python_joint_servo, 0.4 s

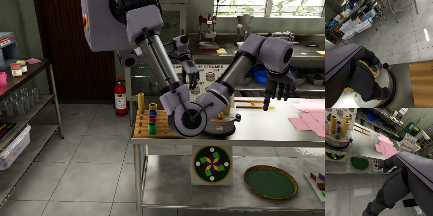R joints 11 30 122 48 -92 -11, 481 -310 413, 0 0 -100, 82 57 0, 96, tips 15 -12 123, 26 105 124, 5 106 125, -16 106 122, -40 102 103. L joints 11 25 94 62 -94 -72, 449 318 249, 1 0 -100, -18 98 0, 50, tips 15 -15 124, 23 -79 125, 5 -80 125, -11 -40 66, -27 -38 60. Torso joints 706. Base. Camera -158 -1032 806, 29 86 -43, 95 -32 0
right.servo_j([0.200, 0.530, 2.132, 0.840, -1.606, -0.200])
right.gripper.move(0.096)
right.move_thumb(0.015, -0.012, 0.123)
right.move_index(0.026, 0.105, 0.124)
right.move_middle(0.005, 0.106, 0.125)
right.move_ring(-0.016, 0.106, 0.122)
right.move_little(-0.040, 0.102, 0.103)
left.servo_j([0.188, 0.443, 1.643, 1.084, -1.645, -1.257])
left.gripper.move(0.050)
left.move_thumb(0.015, -0.015, 0.124)
left.move_index(0.023, -0.079, 0.125)
left.move_middle(0.005, -0.080, 0.125)
left.move_ring(-0.011, -0.040, 0.066)
left.move_little(-0.027, -0.038, 0.060)
torso.move(0.706)
base.move(0.000, 0.000, 0.000)

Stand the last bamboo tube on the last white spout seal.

right.servo_j([0.200, 0.528, 2.133, 0.836, -1.608, -0.202])
left.servo_j([-0.038, 0.713, 1.671, 1.346, -1.454, -1.356])
left.gripper.move(0.049)
left.move_index(0.024, -0.080, 0.125)
